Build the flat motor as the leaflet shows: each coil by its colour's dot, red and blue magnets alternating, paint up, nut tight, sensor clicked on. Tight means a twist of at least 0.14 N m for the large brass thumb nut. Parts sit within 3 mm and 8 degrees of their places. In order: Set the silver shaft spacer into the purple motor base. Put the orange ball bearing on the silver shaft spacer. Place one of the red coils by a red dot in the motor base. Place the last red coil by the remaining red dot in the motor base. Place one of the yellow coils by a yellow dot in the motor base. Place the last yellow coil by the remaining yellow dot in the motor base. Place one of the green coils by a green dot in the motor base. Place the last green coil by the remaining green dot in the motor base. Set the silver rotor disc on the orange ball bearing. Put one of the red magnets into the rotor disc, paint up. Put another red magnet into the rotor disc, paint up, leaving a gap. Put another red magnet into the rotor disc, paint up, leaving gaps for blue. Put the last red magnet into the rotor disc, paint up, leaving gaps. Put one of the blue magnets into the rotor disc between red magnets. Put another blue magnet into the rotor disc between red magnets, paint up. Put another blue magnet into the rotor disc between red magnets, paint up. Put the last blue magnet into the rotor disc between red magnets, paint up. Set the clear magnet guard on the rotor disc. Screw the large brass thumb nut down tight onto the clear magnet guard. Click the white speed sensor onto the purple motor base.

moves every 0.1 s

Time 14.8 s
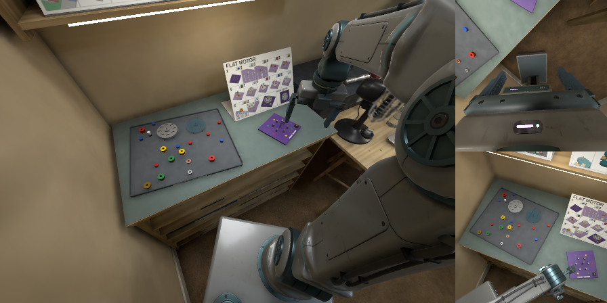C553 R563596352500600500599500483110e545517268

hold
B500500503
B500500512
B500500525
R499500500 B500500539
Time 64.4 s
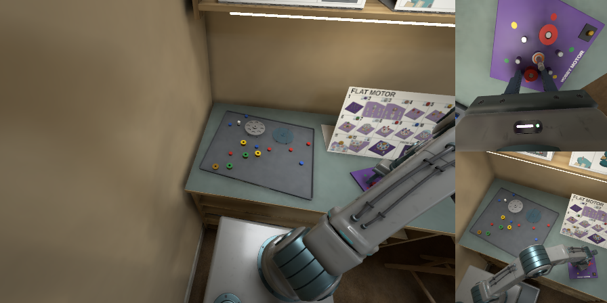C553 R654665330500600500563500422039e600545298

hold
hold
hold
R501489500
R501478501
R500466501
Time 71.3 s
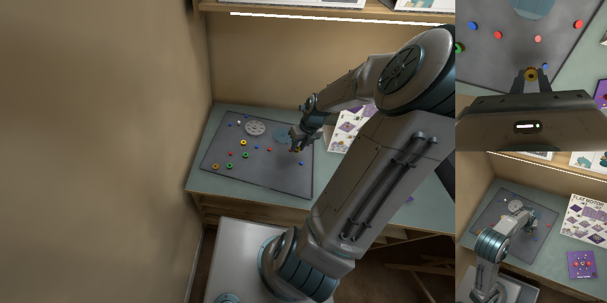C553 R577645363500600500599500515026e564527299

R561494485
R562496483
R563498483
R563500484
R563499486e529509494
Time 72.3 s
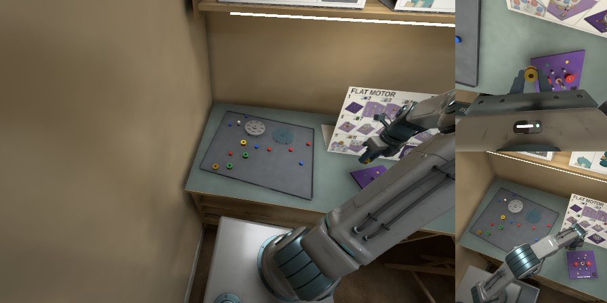C553 R642644347500600500599500515026e591536293

R558502485
R553504487
R543509490
R533514492
R519520496
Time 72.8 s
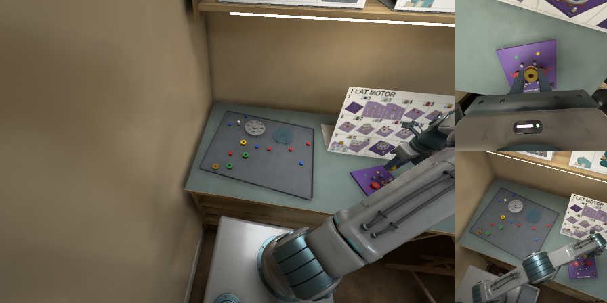C553 R665648342500600500599500515026e604546293

R507524499
R501522500
R499517500
R500511500
R499508500
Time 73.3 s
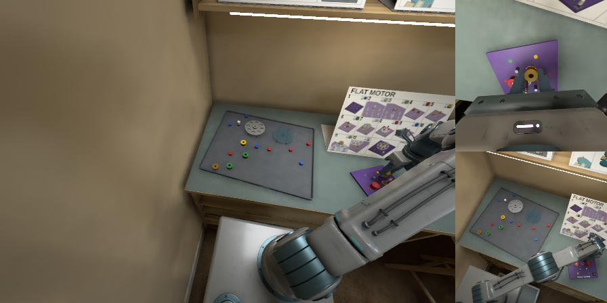C553 R665657342500600500599500515026e608550295

R500505500
R500503500
hold
hold
hold
R501502500
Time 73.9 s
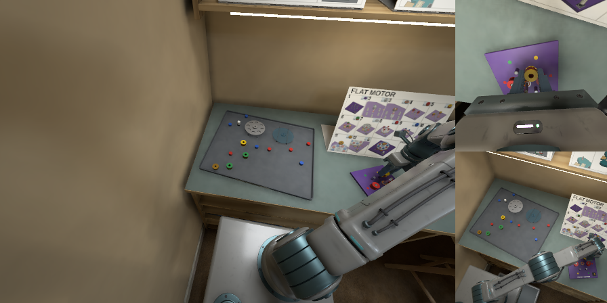C553 R665659342500600500599500515026e609551295

R502504500
R502506499
R501508499
R499511499
R499512500
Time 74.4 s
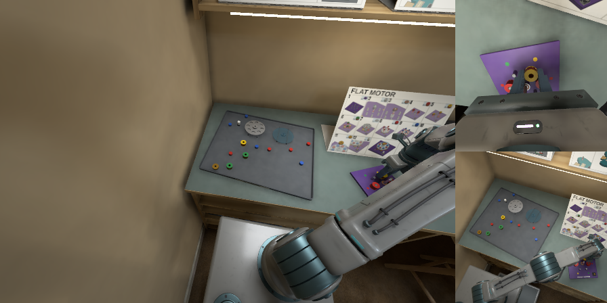C553 R666662342500600500599500515026e610553296

R500509500
R500506500
hold
R500501500
hold
hold
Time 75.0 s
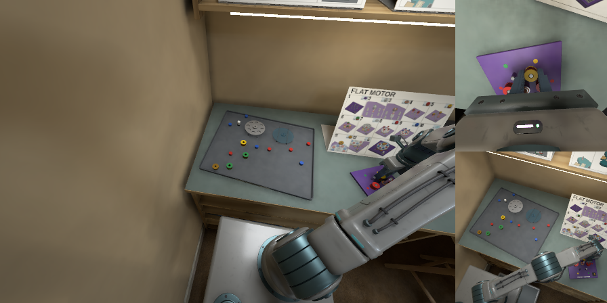C553 R666665342500600500599500515026e611554296

R500500500500500500515
R500500500500500500510
hold
hold
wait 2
R500490500
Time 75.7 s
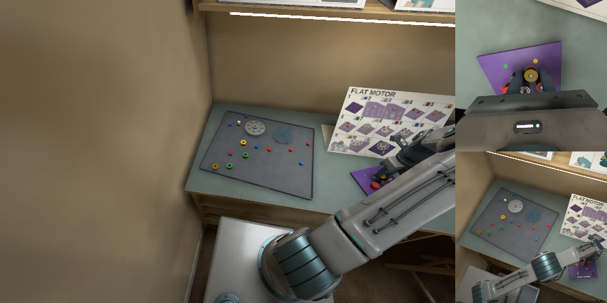C553 R666665342500600500599500515036e611554296

R500478500
R500465499
R500459499500500500507
R500463501
R495471503
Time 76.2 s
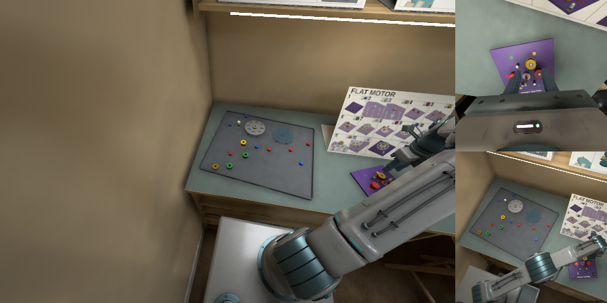C553 R666649342501600500599499515043e606547293

R481482509
R464489515500499500500
R448495519
R440498520
R438498520500499501500
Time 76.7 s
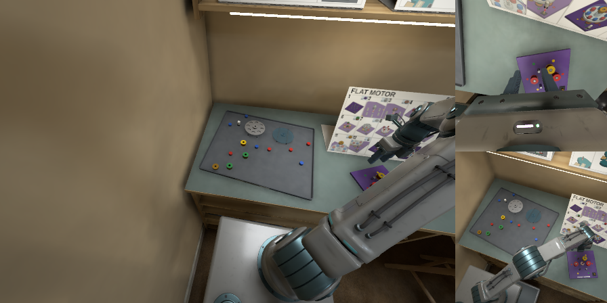C553 R646643349501600500599499516043e594538294

R439498520
R438498519500499500500
R437498519500498500500
R437499519
R439500519500499501500e479493505
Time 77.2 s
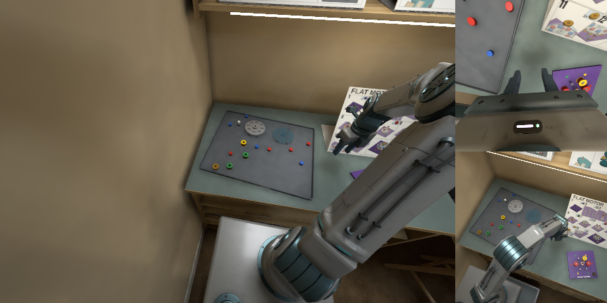C553 R614643359501600500598499519043e579531297

R439502520500499501500
R439502520500498500500
R438501520500498500500
R438500520
R438500520500499501500
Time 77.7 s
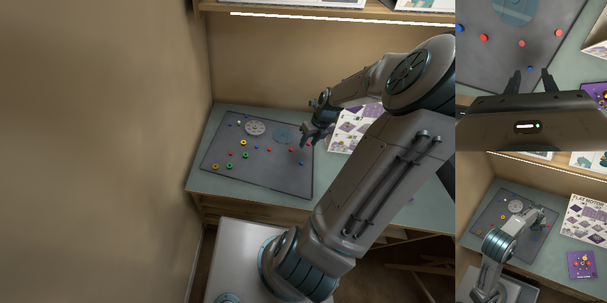C553 R582643369500600500598499521043e568529301

R439501520500498500500
R439501520
R438500520500499500500
R438500521500499501500
R438503521
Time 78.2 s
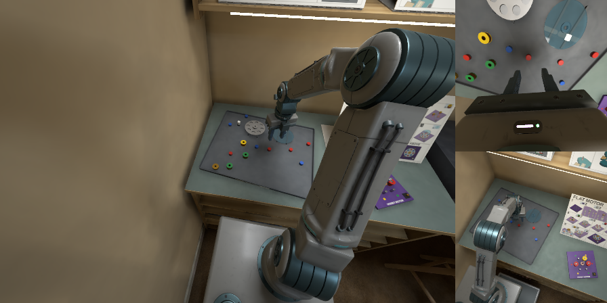C553 R553643378501600500597499523043e556531309

R439507520
R441512519
R450519516
R461524512
R476526508
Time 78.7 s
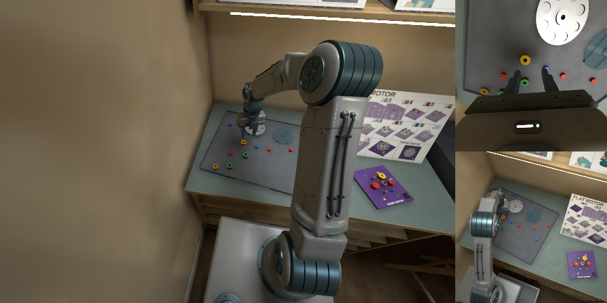C553 R523651388500600500597500523043e545539321

R488524504
R497518501
R500512500
R501507500
R500505500
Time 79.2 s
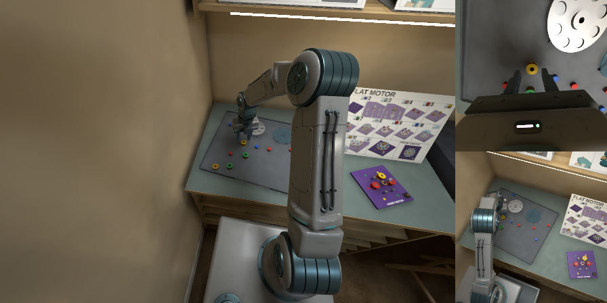C553 R520660389500600500597500523043e543543326

hold
hold
R501500500
hold
R501501500
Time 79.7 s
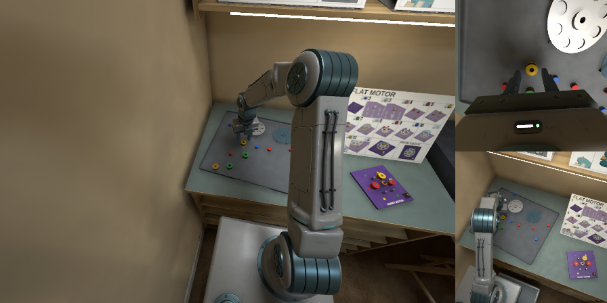C553 R520660389500600500597500523043e543544327

R501505500
R502510501
R502513501
R501513501e503507507
R500511499
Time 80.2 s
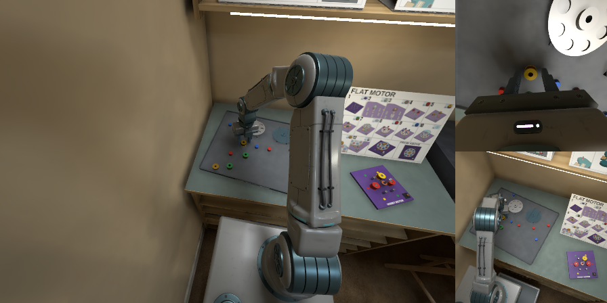C553 R520666389500600500597500523043e544546329

R500507500
hold
R500500500
R501500500500499500478
hold
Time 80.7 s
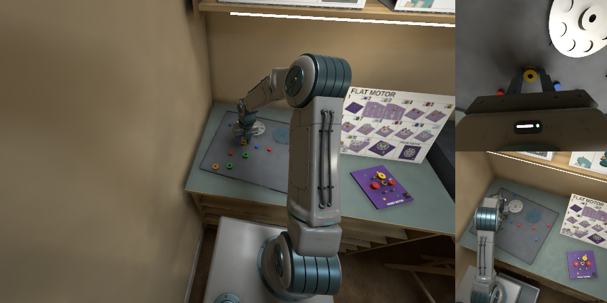C553 R520667389500600500597500524027e544547330

R500500500500500500500
hold
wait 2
R500492500
R500483500
R503474499
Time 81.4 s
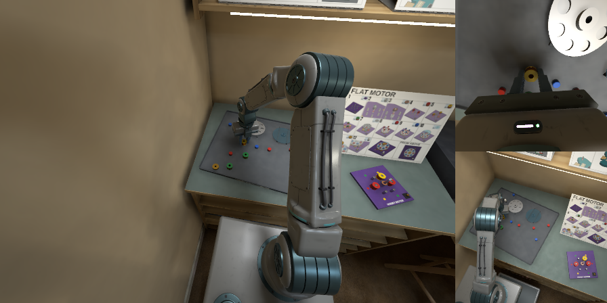C553 R520665389500600500597500524027e544545328

R506471497
R510474496
R511480494
R508490495
R503496498
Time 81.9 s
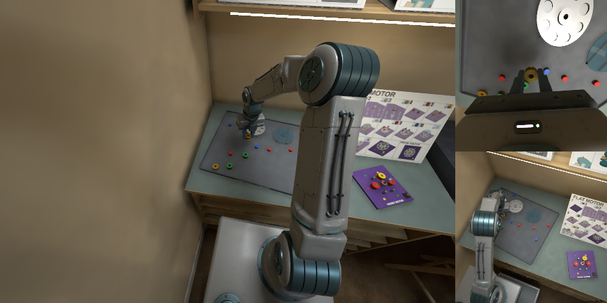C553 R524653387500600500597500524027e547539322

hold
hold
R510497496
R521494491
R537489483500501500500
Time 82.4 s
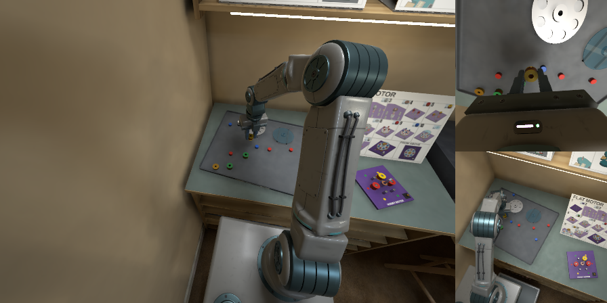C553 R529652385500600500597500524027e549538320

R549486477
R557486473500501500500
R559488471500501500500
R559490471500502500500
R560491471
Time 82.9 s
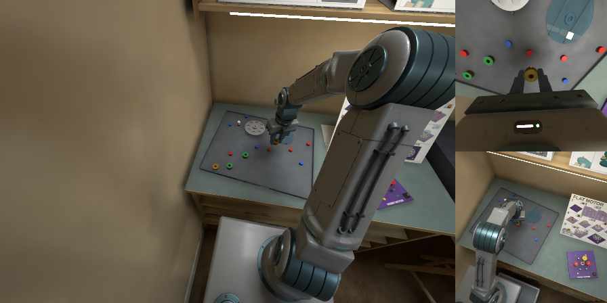C553 R553646374500600501598500522027e559529305

R560494471499501500500
R561496471499502500500
R561498471
R562498471500502499500
R560499471
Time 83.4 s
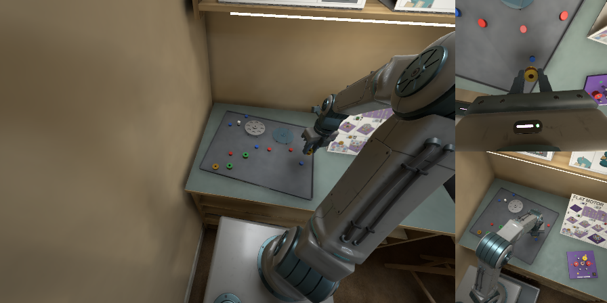C553 R585643359499600500598501519027e568526295

R559500472500502499500
R560500473
R561501474500502500500
R560501473e527507489
R560500471
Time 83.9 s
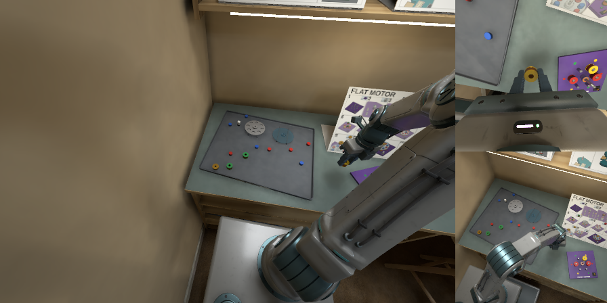C553 R619644343500600500599500516027e579528289

R560500470500501500500
R560501470
R559502472
R556503473
R547506477
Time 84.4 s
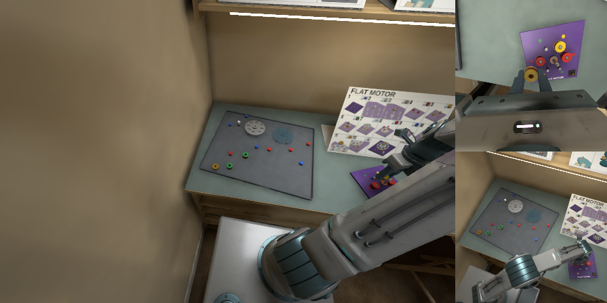C553 R650644329499600500599501515027e594534284

R536511483
R521518491
R509524496
R502524499
R500520500
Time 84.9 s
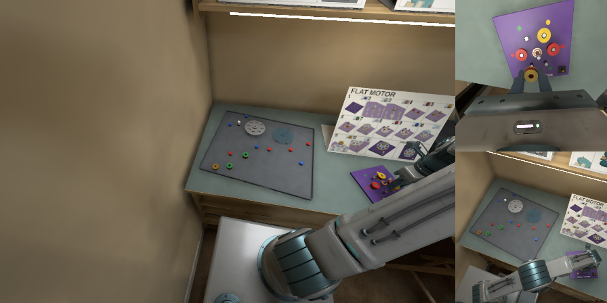C553 R660654324499600500599500515027e603541284

R500513500
R499509500
R499505500
R500504500
hold
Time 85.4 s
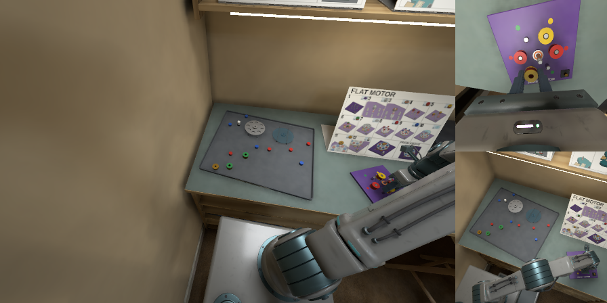C553 R660659324500600500599500515027e605543286

R500501501
hold
R500500500
hold
hold
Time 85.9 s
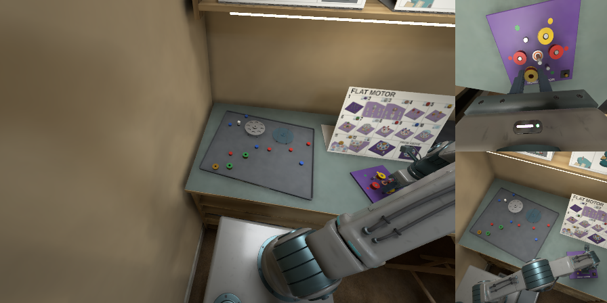C553 R660659324500600500599500515027e605543286

R501502500
R501504499
R501506499
R500508499
R500510500
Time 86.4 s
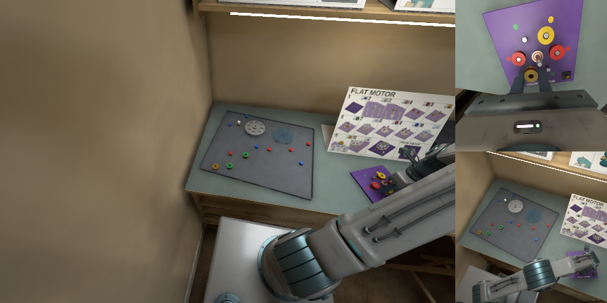C553 R661662324500600500599500515027e606544286

R500512500
R500510500
R500506500
R500502500
hold
hold
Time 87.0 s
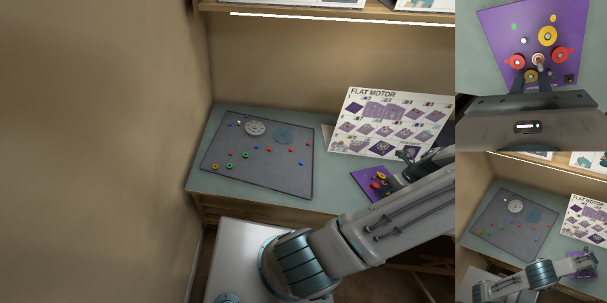C553 R661665324500600500599500515027e608546287

R500500500500500500515
R500500500500500500510
hold
hold
hold
hold
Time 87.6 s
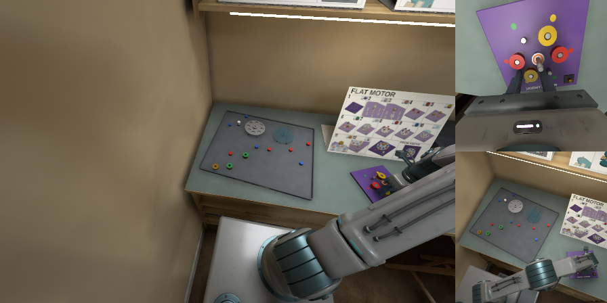C553 R661665324500600500599500515037e608546287

R500490500
R500478499
R500464498
R499457498500500500507
R498461500500499500500
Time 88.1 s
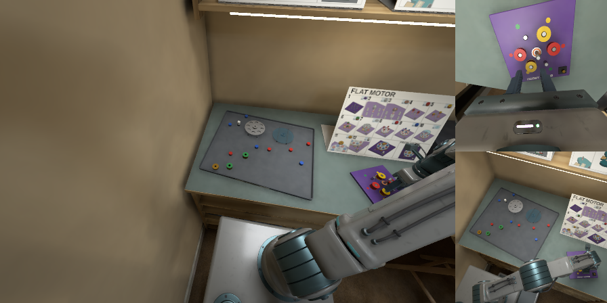C553 R661653323500600501599500515044e602540284

R494471502500498500500
R478483509500496500500
R460490516500495500500
R444495522500494500500
R438498524499494500500
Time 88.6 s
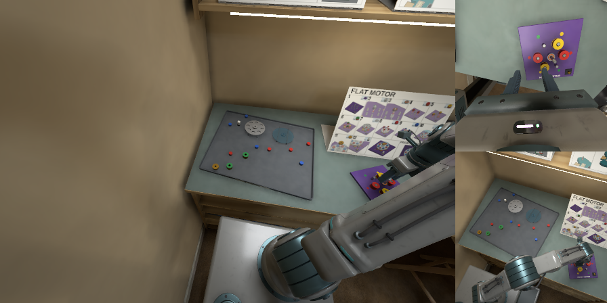C553 R646643329500600501598500522044e591532283

R436500523499492500500
R436500522500491500500
R436499521500490501500
R436499522500489501500
R436500522500489501500
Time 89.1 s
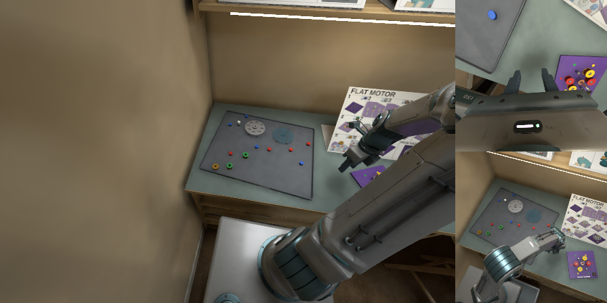C553 R613643340500600500593500538044e576526286

R436501521500489500500
R437501521500489500500
R436501522500489500500
R436501522500489501500
R436500521500489501500e488501510
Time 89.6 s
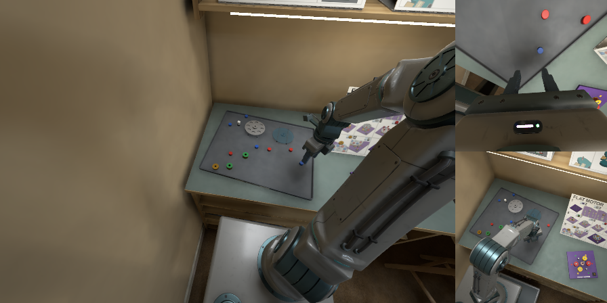C553 R579644351501600500583499555044e565523290

R437500521500490501500
R437500521500492500500
R436501522500493500500
R435501523501494501500
R437505523500495501500
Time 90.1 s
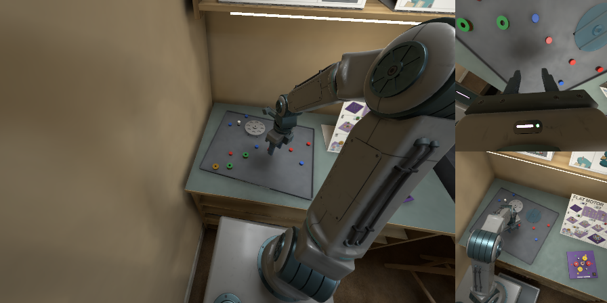C553 R546644362500600500574500567044e558525298

R440511522500497500500
R447519520500498500500
R457525516
R473527510
R485526505
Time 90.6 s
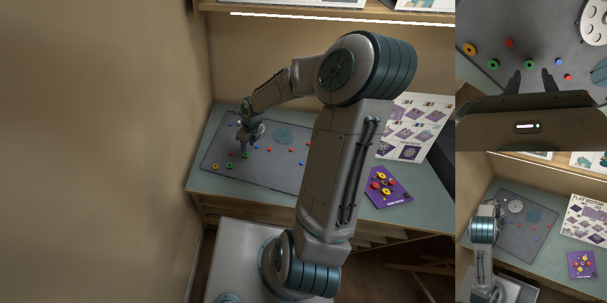C553 R522654371500600500572500569044e549534314

R494520501
R499514500
R501508499
R501504499
hold
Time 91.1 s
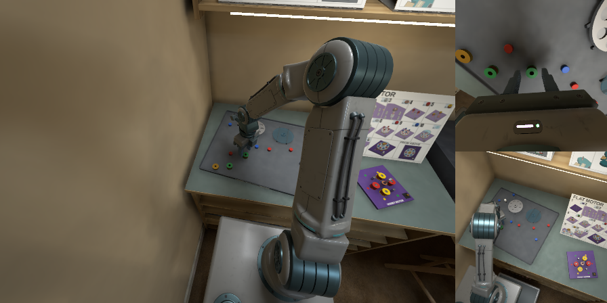C553 R520661371500600500572500569044e548537319

hold
hold
R501508500
R501516500
R501517500
R500511500
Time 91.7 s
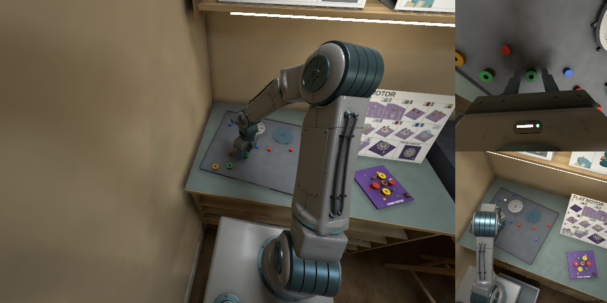C553 R520666371500600500572500569044e548539322

R500505499
hold
hold
R500500500500500500478
hold
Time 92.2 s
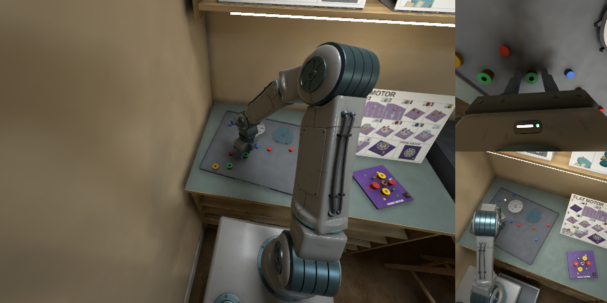C553 R520667371500600500572500569029e547540323

hold
hold
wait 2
R501492500
R501483500
R503474499
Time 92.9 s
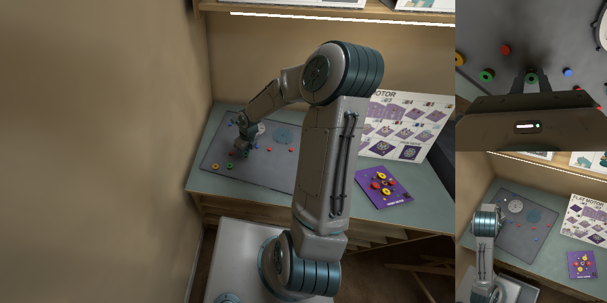C553 R521665371500600500572500569027e548538320

R505471499
R509473497
R512479496
R509488497
hold
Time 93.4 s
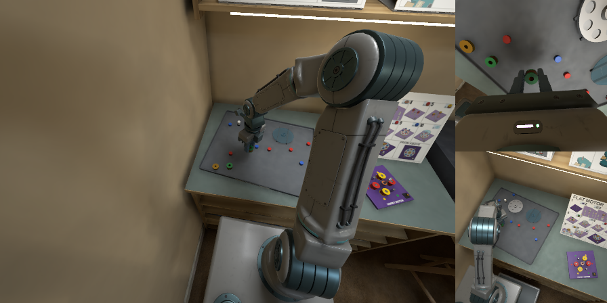C553 R525653370500600500572500569027e551532312

hold
hold
R510497498
R522494496
R540491492
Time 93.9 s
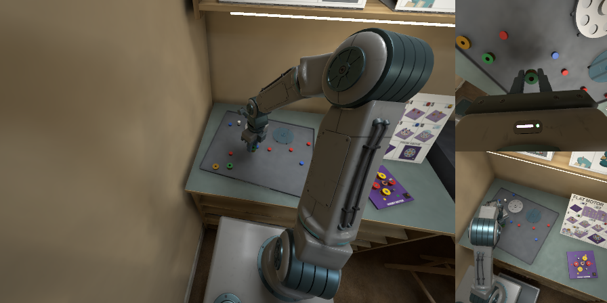C553 R528652369500600500572500569027e553531310

R553488488
R561488486
R564488486
R564491486
R563492485
